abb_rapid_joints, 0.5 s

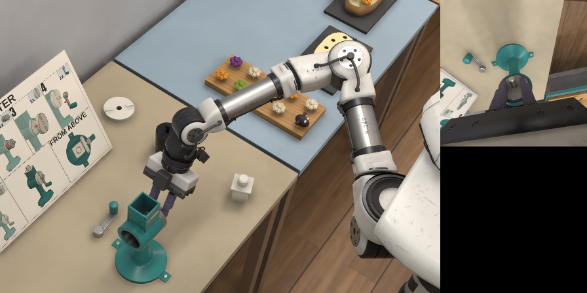R joints 52 110 -101 115 -59 51 142, 688 123 158, 1 43 -90, -100 3 0, 26. Torso joints 664. Base. Camera 181 907 1532, 28 -57 -77, -83 -55 11
MoveAbsJ [52.3,110.3,-101.1,114.9,-59.3,50.7,142.3], vmax, fine, tool0;
g_MoveTo 26.0;
Set_torso [663.5];
Set_base [0.0,0.0,0.0];

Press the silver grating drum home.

MoveAbsJ [54.8,110.1,-100.6,115.2,-58.6,51.6,140.0], vmax, fine, tool0;
Set_base [0.0,0.1,0.0];
